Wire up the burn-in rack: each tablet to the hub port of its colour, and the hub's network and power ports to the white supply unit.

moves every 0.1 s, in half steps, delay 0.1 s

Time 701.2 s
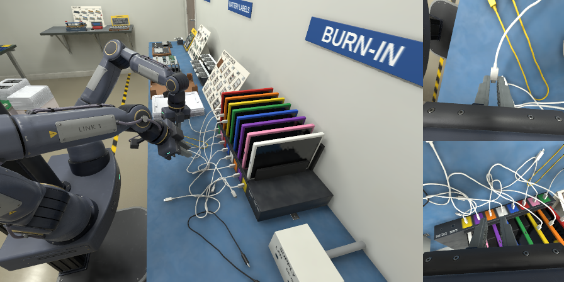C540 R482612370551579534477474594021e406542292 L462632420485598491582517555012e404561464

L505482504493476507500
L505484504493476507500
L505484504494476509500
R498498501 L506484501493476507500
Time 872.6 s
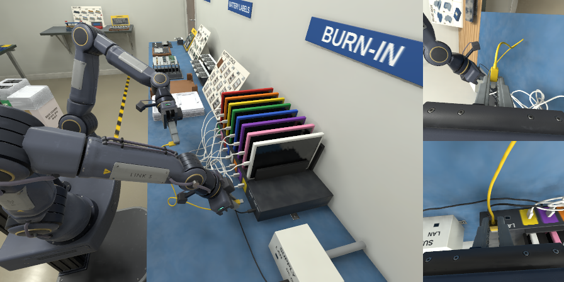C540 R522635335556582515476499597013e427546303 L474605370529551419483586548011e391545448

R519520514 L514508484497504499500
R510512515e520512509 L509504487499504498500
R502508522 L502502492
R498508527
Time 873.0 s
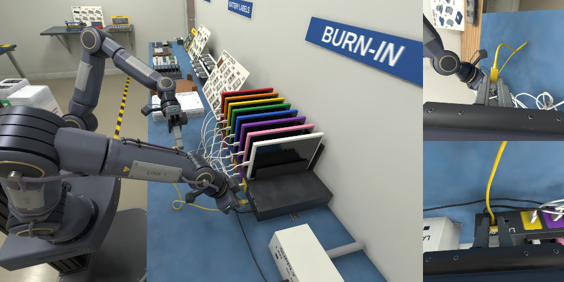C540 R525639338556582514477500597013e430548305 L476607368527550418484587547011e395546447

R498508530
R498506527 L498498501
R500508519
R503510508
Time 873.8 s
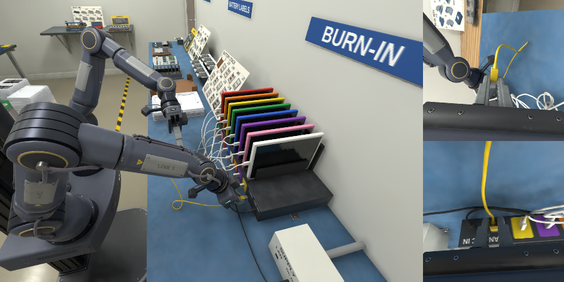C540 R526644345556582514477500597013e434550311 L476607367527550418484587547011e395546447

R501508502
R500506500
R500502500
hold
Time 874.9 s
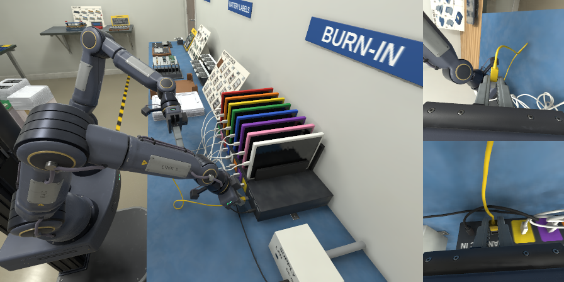C540 R527646345556582513477500597013e436551313 L476607368527550418484587547011e395546447

R503496501
R501498502
R501498502
R501498502
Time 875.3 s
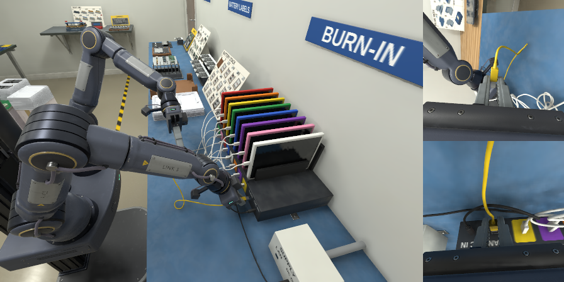C540 R528646345556582513477500597013e437551312 L476607368527550418484587547011e395546447

R501498502
R501500502
R504500502
R506498501
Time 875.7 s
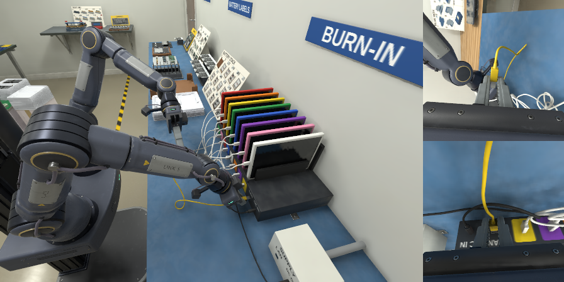C540 R529646345556582513477500597013e437552313 L476607368527550418484587547011e395546447

R506498501
R507498503
R507498503
R508498502
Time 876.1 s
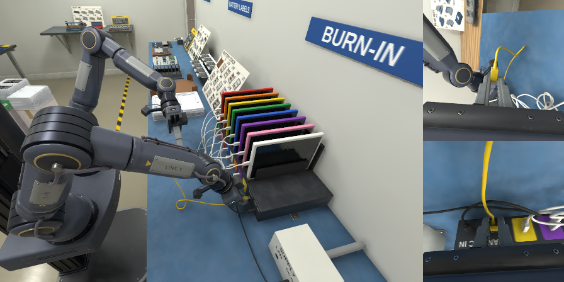C540 R530646346555582513477500597013e438552313 L476607367527550418485587547011e395546447

R508498502
R508498502
R511498502
R514498503
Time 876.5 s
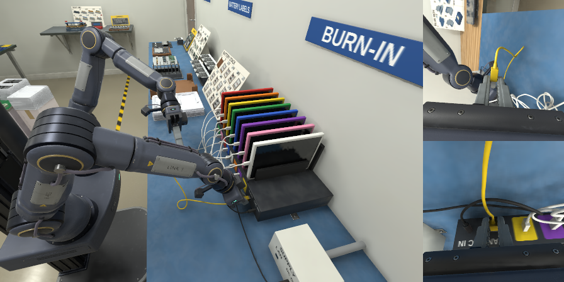C540 R531646346555582513476500597013e439553313 L476607367527550418485587547011e395546447

R515498505
R512498504
hold
hold
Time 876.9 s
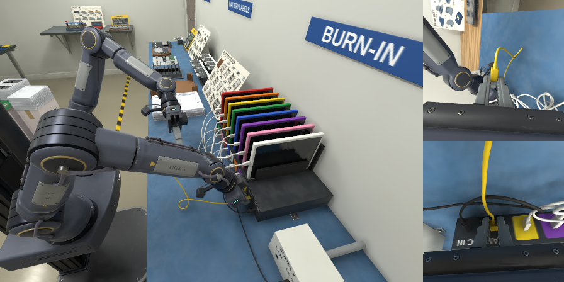C540 R532646346555583513477500597013e440554313 L476607367527550418485587547011e395547447

hold
R506498501
R501498502
R497500499
R494500499 L497498499
hold
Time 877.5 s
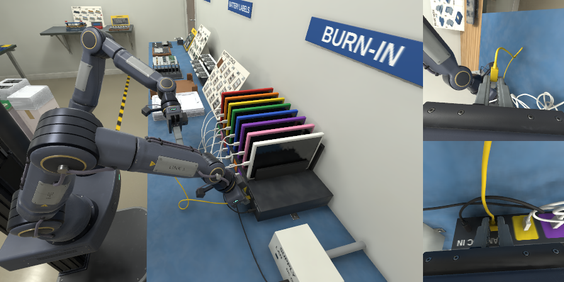C540 R532646346556582513477500597013e439553313 L477607368527550418484587547011e395547447

hold
hold
R496498500
R496498500500500500515
R496498500500500500510
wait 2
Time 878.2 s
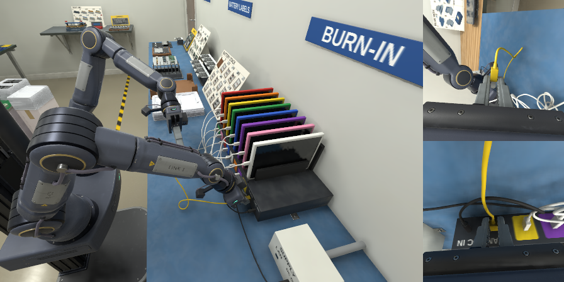C540 R532646346556582513477500597013e439553313 L477607367527550418484587547011e395546447

hold
hold
hold
R492486498
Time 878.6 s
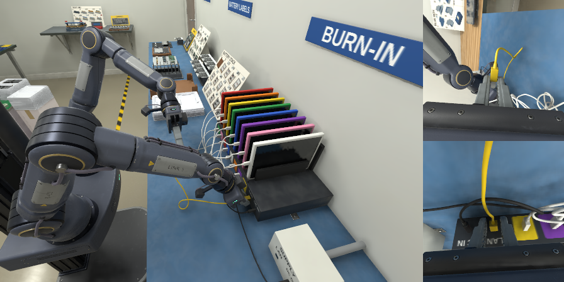C540 R531646346556582513477500597023e439553313 L476607367527550418485587547011e395546447

R482474495
R474460488
R469456484
R465452475501500502500
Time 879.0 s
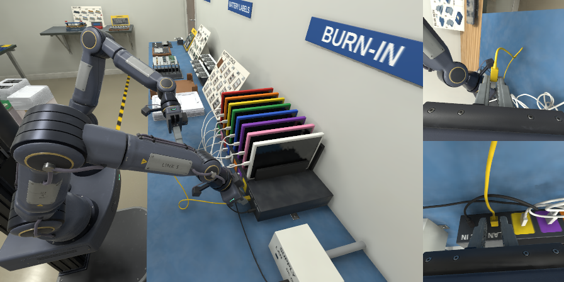C540 R528641345556582513477500597023e435550311 L476607367527550418485587547011e395546447

R464448466504500502504
R461446458507500503500
R459448458508500502500
R454450470511500502500
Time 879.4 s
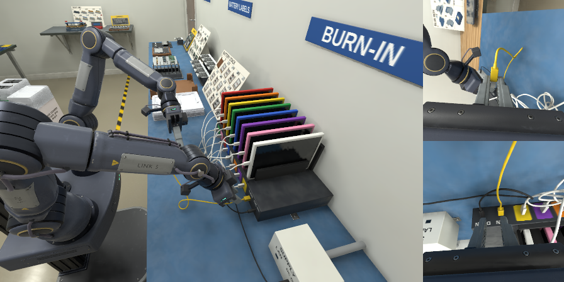C540 R521630338555582515477497597023e424545303 L476607367527550418485587547011e395546447

R451452486511498502497
R447452499511498502500
R441454505512498504500
R439454513512496504500
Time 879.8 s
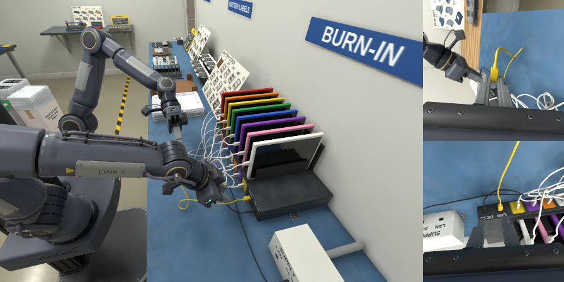C540 R510620334554581523476489596027e411542296 L476607367527550418484587547011e395546447

R436454519515496505500
R437456524515496505500
R438460526516496506500
R442464528518496505500
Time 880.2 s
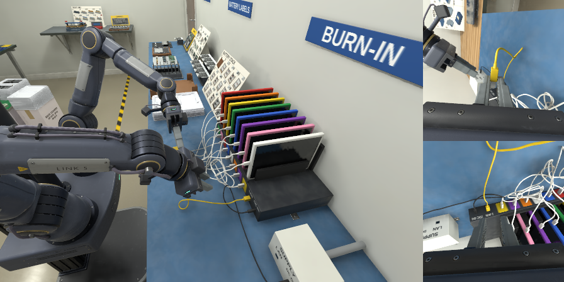C540 R496609338550580533474477594024e395539292 L476607367527550418485587547011e395546447

R437468528518496505500
R432472532518496505500
R426474540520496506500
R426476548522496508500
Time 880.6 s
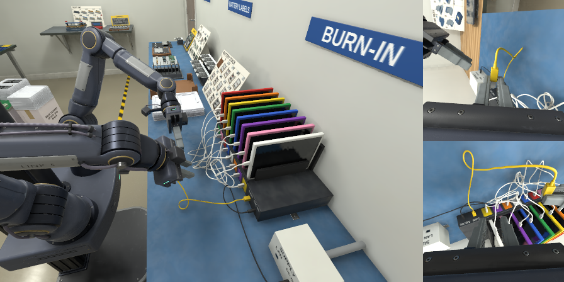C540 R482603345546576545473464589024e382540291 L476607367527550418484587547011e395547447

R433480548520496509500
R449486547515496505500
R466492543509498503500
R482502542
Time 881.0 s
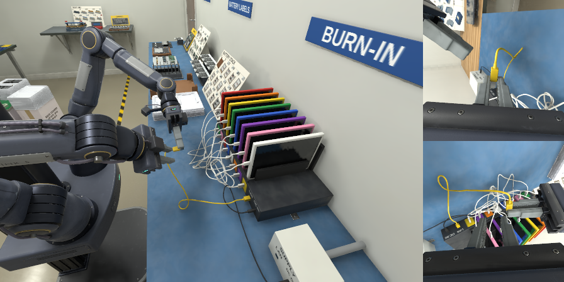C540 R470599354542572555472452583024e376541289 L476607367527550418485587547011e395547447

R493510540
R499512532
R501512523
R499506513
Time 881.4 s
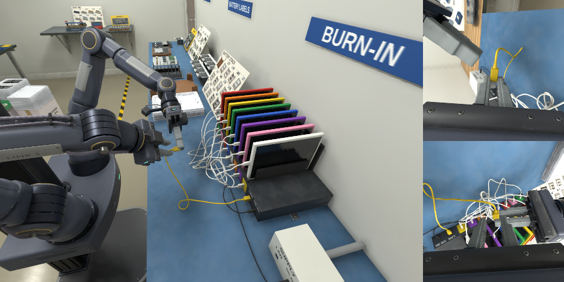C540 R469601362541572557473450582024e379540289 L477607367527550418484587547011e395547447

hold
hold
hold
hold
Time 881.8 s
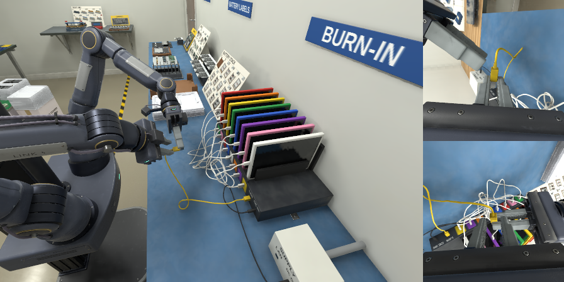C540 R469602364541571557473450582024e381540290 L476607367527550418485587547011e395547447

R501502502502500499500
R502504503
R503508508
R504510509
R505512511502500499500
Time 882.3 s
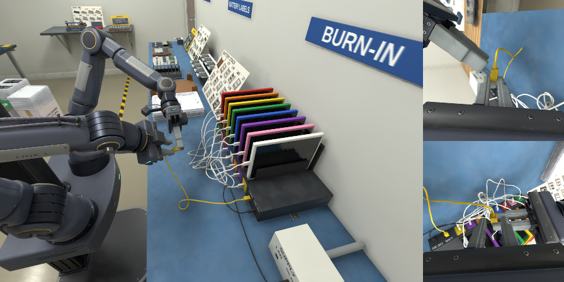C540 R469603364541571557473450582024e382540290 L476607367527550418484587547011e395547447

R504512514
R503512512
R504510509
R502508506
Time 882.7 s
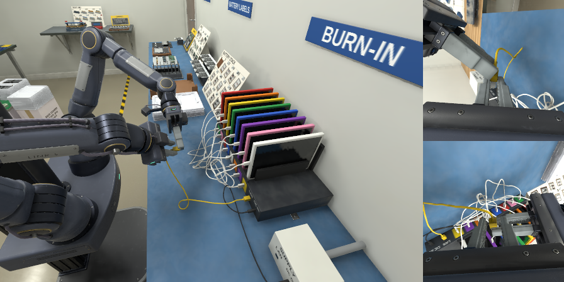C540 R471606367541570558472449582024e386539291 L476607367527550418484587547011e395547447

R500506504
hold
hold
R498498501500500500492
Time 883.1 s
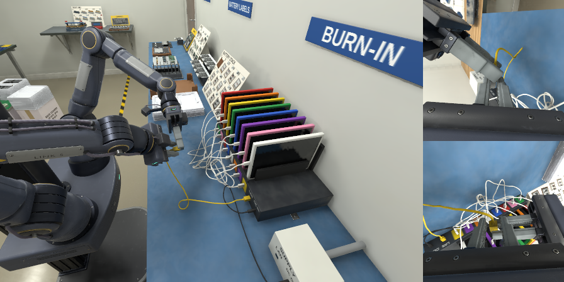C540 R472608368541570558472449582024e388539291 L476607367527550418484587547011e395547447

hold
hold
R497498499500500500493
hold
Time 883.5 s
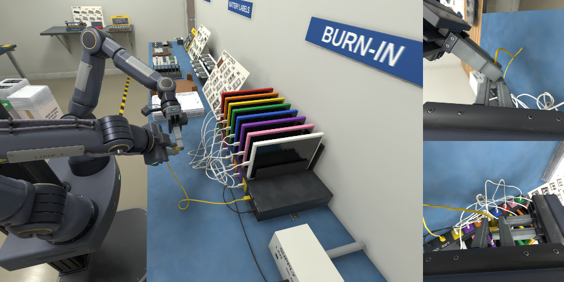C540 R472608368541570558473449582014e388539291 L476607368527550418484587547011e395547447

hold
hold
R498498501502500499494
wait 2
R497498499
hold
L497498499500500500514
L498498501500500500513
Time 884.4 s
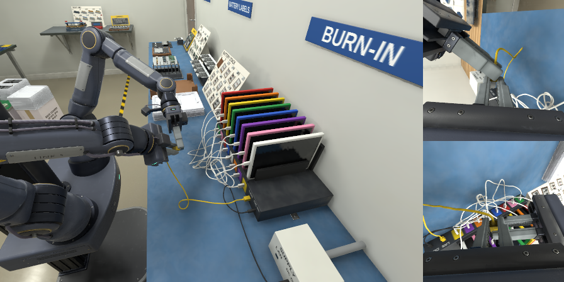C540 R472608368542570558472449581013e388539291 L476607367527550418485587548011e395546447

R498498501500500500500
hold
hold
hold
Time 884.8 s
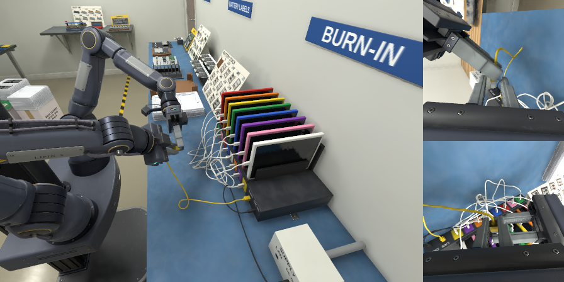C540 R472608368541570558473449581013e388539291 L476606368527550418485587548024e395546447

hold
L497496502
L495492508
R497498499 L495488515
L494486520
L495486522
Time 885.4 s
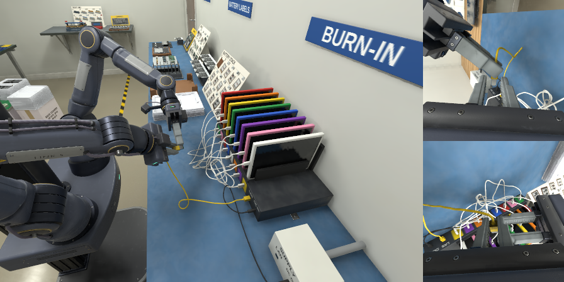C540 R472608368541570558472449581013e388539291 L476605370527550418485587548024e394546448

L495486525
L493488526
R499500498 L491490530501500502504
R501500494 L488492534504498502500
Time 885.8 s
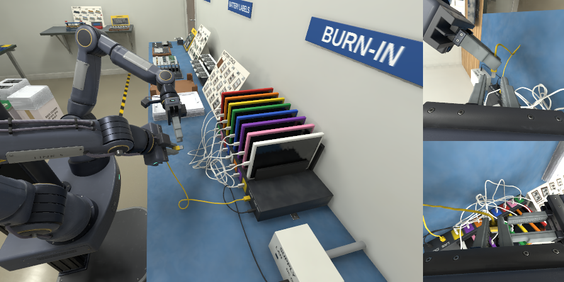C540 R472608368541570558472449581013e388539291 L475602375527550418484587548024e390545449

R506500487497500499500 L484492539507498500503
R514502474494500499500 L482492542510498501500
R522504460493502497500 L482492550511498502500
R529508446491504497500 L482490554514498503500
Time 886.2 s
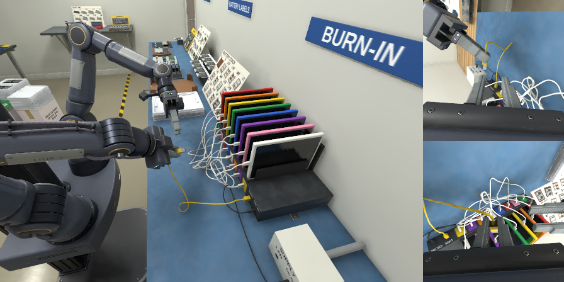C540 R474608364542571556472451583013e388539291 L472601384528555421483583552028e384543449

R535508437488504496500 L480490558514496503505
R543510430485502495500 L477492560516496502500
R547514425485502495500 L475494561518496503508
R547516422485504495500 L477494560518496503500
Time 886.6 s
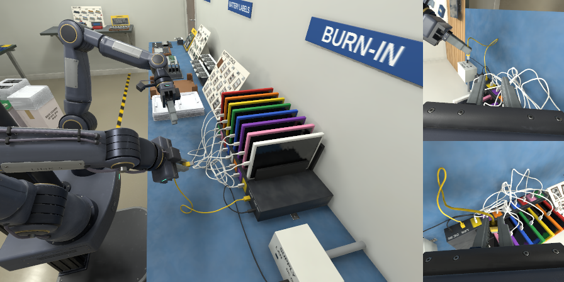C540 R483610350545575549472460587013e389539291 L468599397529564429480577560029e377541449

R548516424485504495500 L477492560518498503503
R548514426487504494500 L475492564521498503500
R549514433488504496500 L475494564521496503503
R549516435488502496500 L476494563520496501500
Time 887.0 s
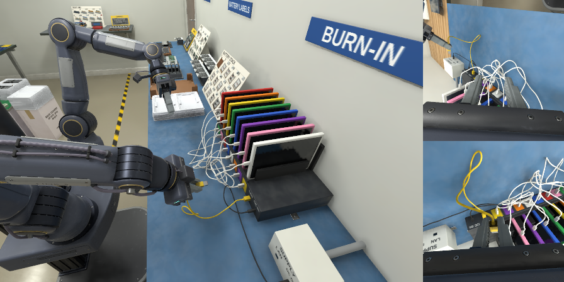C540 R493614334549578540473470591013e393539292 L463598410529574439477567570041e369540449

R549520440488502496500 L478494559518496503500
R552524440488504496500 L477494557518498503500
R558530439488504496500 L478494555518498503505
R564536437488504496500 L480494553517498501500
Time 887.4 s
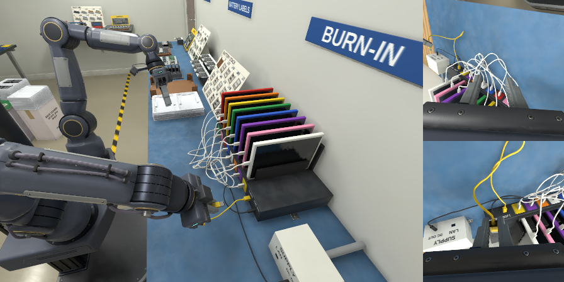C540 R505619321551580532474479594013e402540292 L458597424530582451474556578046e364540448

R566540441488502496500 L483496547516498502500
R566540443488502496500 L482496542516498502500
R562540448489502498500 L487496535513498501503
R559538451489504498500 L488496529510498501500
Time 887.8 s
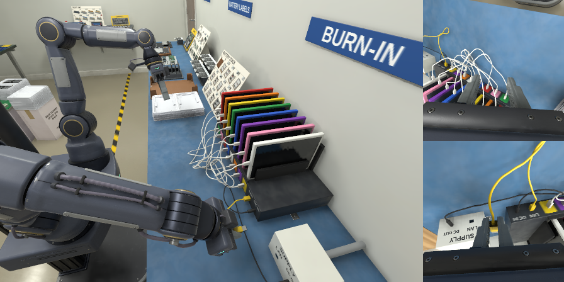C540 R519628308553581524475487596013e416545292 L455596433530587461472547584049e360539447

R552538459491502497500 L490498521507498500500
R542532473492502495500 L491498513504500500500
R534530483493500497500 L494498506503500501500
R528528492493500497500
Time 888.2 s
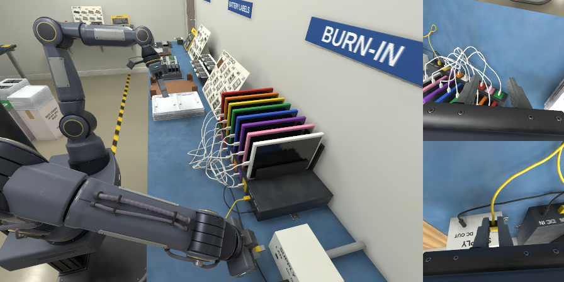C540 R530636300555582518477494597013e428551291 L453596437530589465471543586049e358539447

R523528495494500499500
R521524496494500499500
R519522497
R518520498496500498500
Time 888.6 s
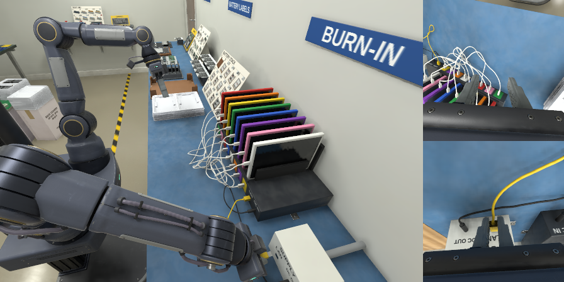C540 R536643299555582515476498597013e436556292 L453596437529589466471542586049e358539447

R513516501
R508510502
R504504500
hold
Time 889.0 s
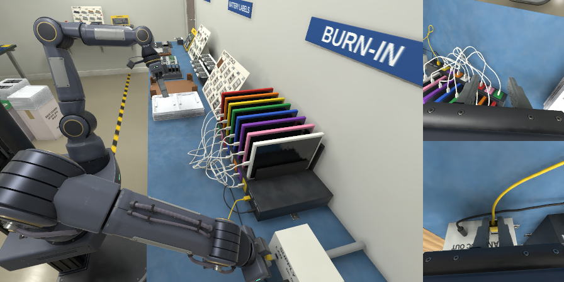C540 R539646299556582514476500597013e438558293 L453596437529589466471542586049e358539447

hold
hold
R498498501
hold
R499498503
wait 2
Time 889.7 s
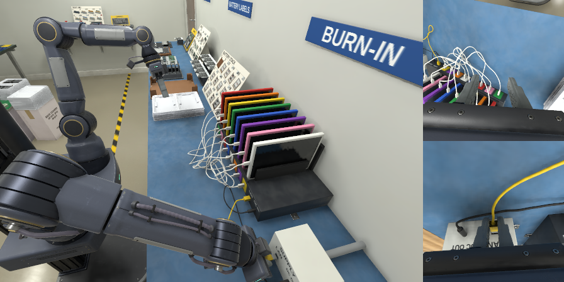C540 R539646299556582514476499597013e438558293 L453596437529589466471542586049e358539447

hold
hold
hold
R497496499498502501500
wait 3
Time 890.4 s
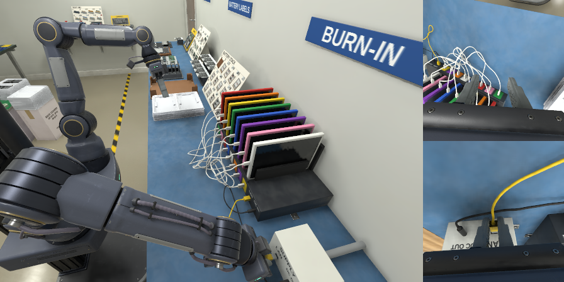C540 R539646299556582513477500597013e438558293 L453596437529589466471542586049e358539447

R500498500
hold
R501498502
R503498501
R504498502
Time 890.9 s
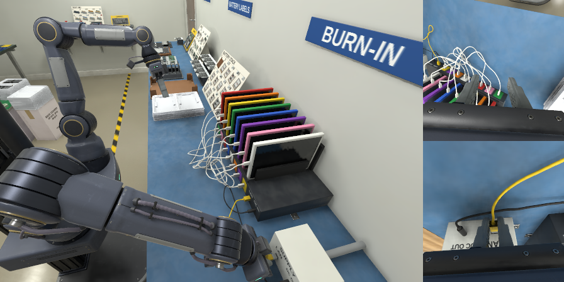C540 R540646299556582513477500597013e439558294 L453596437529589466471542586049e358539447

R506496501
R506496501
R507496503
R507496503
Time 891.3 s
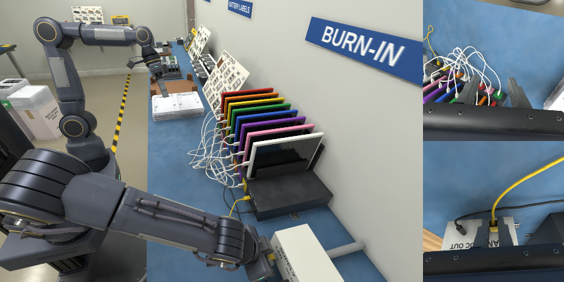C540 R541646299555582513477500597013e440559294 L453596437529589466471542586049e358539447

R508498505
R508498505
R509498503
R512498504
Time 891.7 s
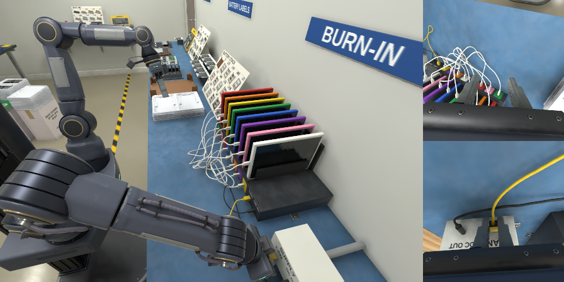C540 R541646300555582513477500597013e441559294 L453596437529589466471542586049e358539447

R513498506
R513496506
R512496504
R510496505
